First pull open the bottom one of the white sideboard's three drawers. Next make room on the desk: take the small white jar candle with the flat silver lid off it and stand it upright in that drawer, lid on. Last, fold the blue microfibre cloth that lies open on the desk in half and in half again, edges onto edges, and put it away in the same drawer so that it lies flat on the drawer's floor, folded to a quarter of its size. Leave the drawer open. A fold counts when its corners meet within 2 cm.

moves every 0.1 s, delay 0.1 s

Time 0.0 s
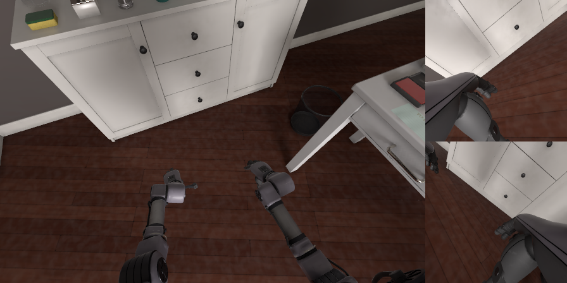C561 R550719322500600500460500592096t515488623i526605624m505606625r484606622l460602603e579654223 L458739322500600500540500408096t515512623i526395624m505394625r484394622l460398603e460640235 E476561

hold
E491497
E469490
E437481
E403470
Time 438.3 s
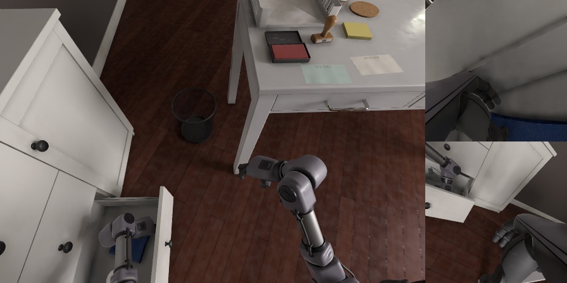C562 R537665300500600500413500550060t515509625i524584625m505584625r489540566l473537560e580654222 L425751262484599494408483466041t515481624i523426625m505425625r489460566l473463559e445652206 E480562

L500507500t501495500i500502500m500502500r500500499
L499505500500500501500t500499500i500501500m500501500r500501500
L498502499t500496500i500504500m500504500r500500501
L498501499499500502500t500496500i500505500m500505500r500500501
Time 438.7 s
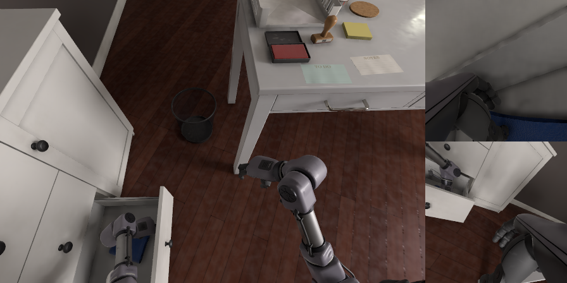C562 R537665300500600500413500550060t515509625i524584625m505584625r489540566l473537560e580654222 L425753262484599494408483465038t515479624i523426625m505426625r489460566l473463559e444652208 E480562

L497500498499500503500
L498500499499500503500t500497500i500505500m500505500
L498500499499500503500t500497500m500504500
L498500500499500503500t500497500i500505500m500505500
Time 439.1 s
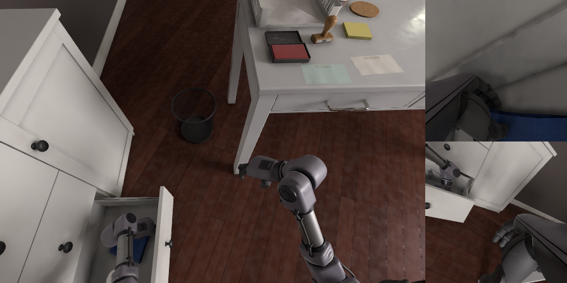C562 R537665300500600500413500550060t515509625i524584625m505584625r489540566l473537560e580654222 L424754261480598493408479466028t515475624i522432625m505432625r489460567l473463559e445652208 E480562

L498500500499500503500t500496500m500504500
L498500499499500503500t500496500i500505500m500505500
L498500499t500496500
L498499499t500496500i500504500m500504500
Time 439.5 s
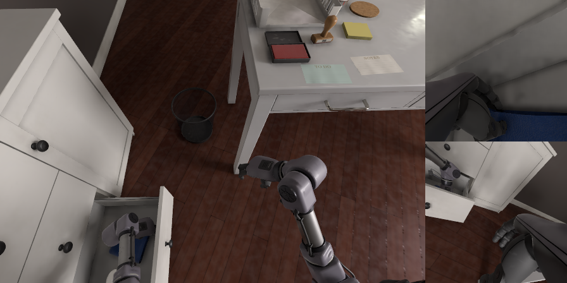C562 R537665300500600500413500550060t515509625i524584625m505584625r489540566l473537560e580654222 L423754261476597491409475466018t515470624i522437625m505437625r489460567l473463559e446652208 E480562

L497499499500500499500t500496500
L497499499501500498500t500496500i500504500m500504500
L497499499501500497500t500498500i500501500m500501500
L497498499501500497500t500494499i500504499m500504499r500500499
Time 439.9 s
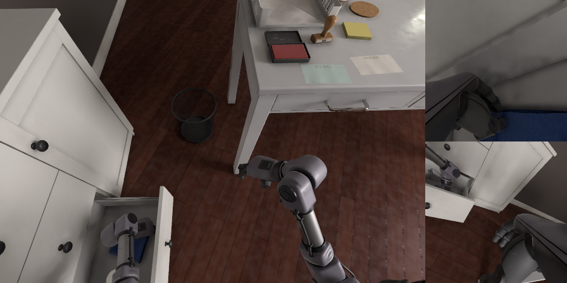C562 R537665300500600500413500550060t515509625i524584625m505584625r489540566l473537560e580654222 L422753260477597492409476466009t515466624i521441625m505442625r489460567l473463559e445652207 E480562

L497499499501500497500t501488496i499507498m500506497r500500497l500500498
L498499500501500497500t502484494i499509497m500508496
L499499500501500497500m500507497r500500497l500500497
L499499500501500498500r500500497
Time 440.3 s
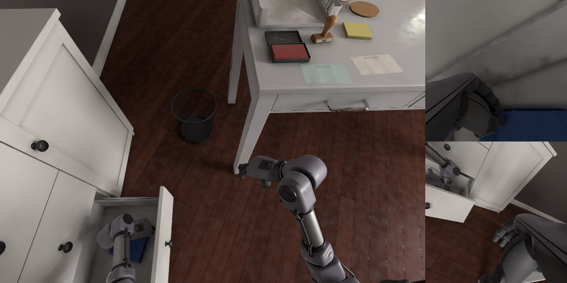C562 R537665300500600500413500550060t515509625i524584625m505584625r489540566l473537560e580654222 L421753260481598493408480466001t515461623i521445625m505445624r489460564l473463558e443652207 E480562

L499500499501500498500r500500497l500500498
L499499499i499507497r500500497l500500498
L499498499t501487495r500500497l500500498
L499495499500500499500l500499498
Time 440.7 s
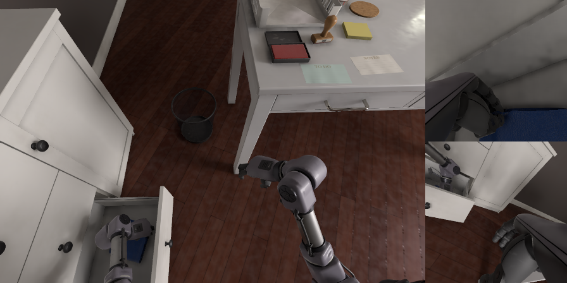C562 R537665300500600500413500550060t515509625i524584625m505584625r489540566l473537560e580654222 L421753260484599494408483466001t515461623i521445625m505445624r489460561l473463555e442651207 E480562

L498493499r500499497l500499498
L497491499501500498500l500499498
L497491499
L498493499r500499499l500499499
